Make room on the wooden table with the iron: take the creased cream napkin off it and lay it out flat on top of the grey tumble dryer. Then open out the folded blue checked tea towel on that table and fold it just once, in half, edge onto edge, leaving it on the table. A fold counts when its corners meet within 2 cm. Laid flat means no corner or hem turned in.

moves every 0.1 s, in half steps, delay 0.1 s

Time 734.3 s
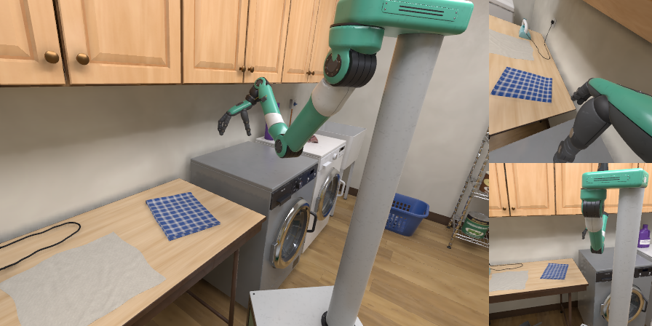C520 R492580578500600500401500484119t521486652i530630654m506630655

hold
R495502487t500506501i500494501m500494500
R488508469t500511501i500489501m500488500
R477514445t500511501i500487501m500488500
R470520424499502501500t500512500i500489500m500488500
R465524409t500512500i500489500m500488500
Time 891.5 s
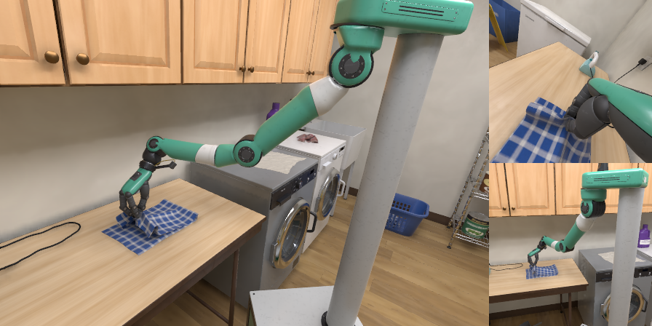C520 R406638467502600496441498419000t519546653i530562655m506563654

hold
hold
hold
hold
R501498501
R507484510497500503500
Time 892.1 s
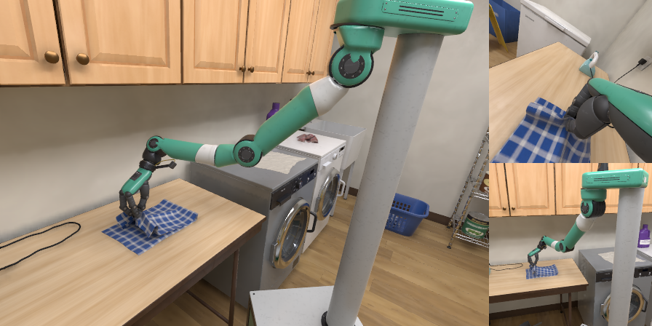C520 R406637467502600496441498419000t519546653i530562655m506563654

R515466522493500507500
R524446536489500509500
R531432543486500512500
R535426550485500513500
R537428554483500515500
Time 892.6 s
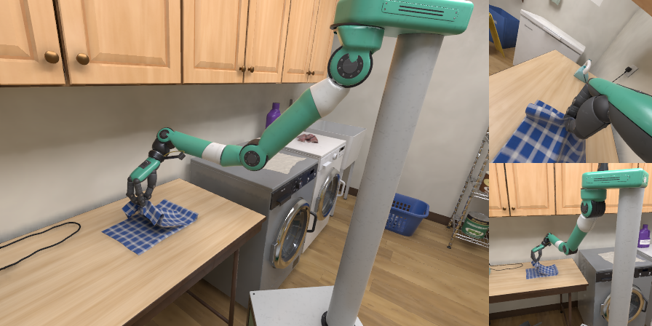C520 R411624476493599487442485420000t519546653i530562655m506563654

R539432561483500515500
R543436565485500510500
R543440571487500507500
R546446574489500506500
R547452578490500505500
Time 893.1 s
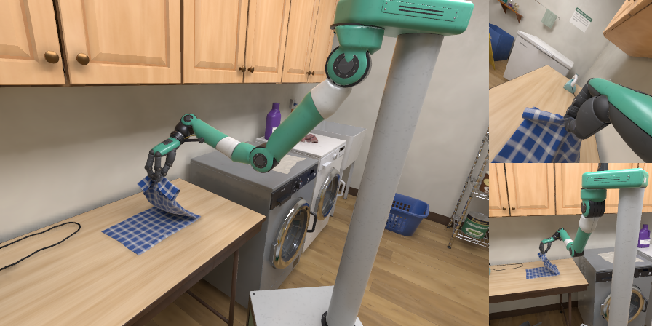C520 R423606493481595474444468423000t519546653i530562655m506562654

R549458582492498506500
R551466586492498506500
R552474588492500503500
R552486590499500499500
R551496589504500496500
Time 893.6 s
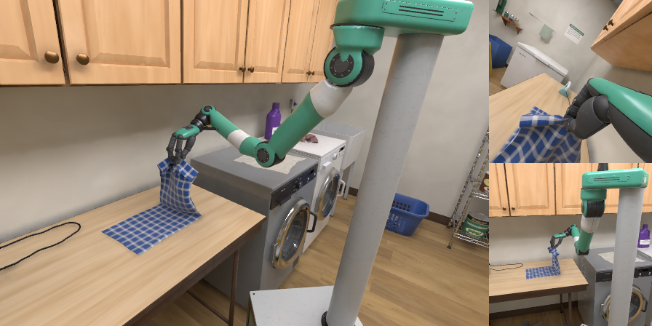C520 R437596516476591467446459426000t519546653i530562655m506562654

R549510588510500493500
R548520586512502490500
R545528584512502490500
R543534579512500490500
R539540572514502488500
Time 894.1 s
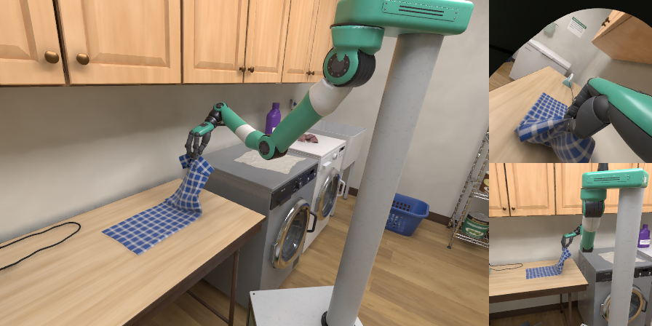C520 R451601540482595476443470423000t519546653i530562655m506562654

R536546564515502490500
R531548560515500490500
R528550554515500490500
R525550549515502490500
R524552545514502491500
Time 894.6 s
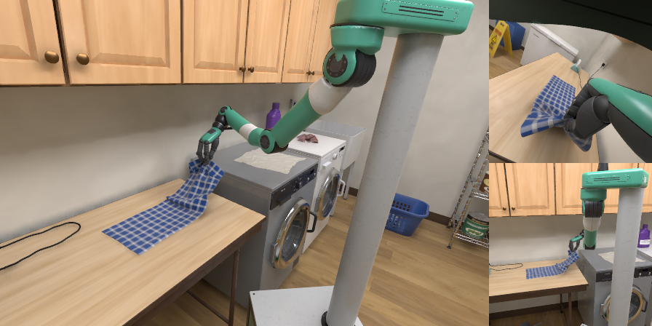C520 R461615557491599488440485421000t519546653i530562655m506563654

R522552543514502491500
R521550539514502491500
R516540532511500491500
R513530524508500494500
R507516513
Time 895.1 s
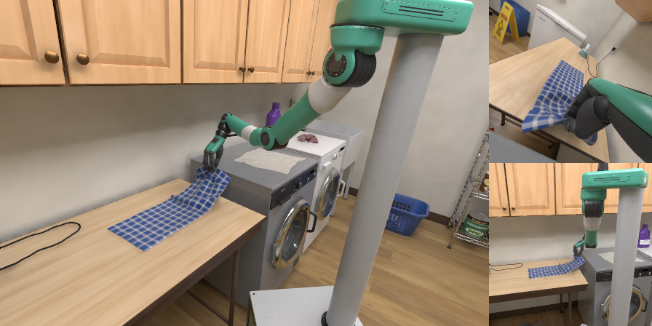C520 R467628568500600499439499421000t519546653i530562655m506563654

hold
hold
hold
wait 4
Rt506532487i499477490
Rt505520492i499489495m500499497
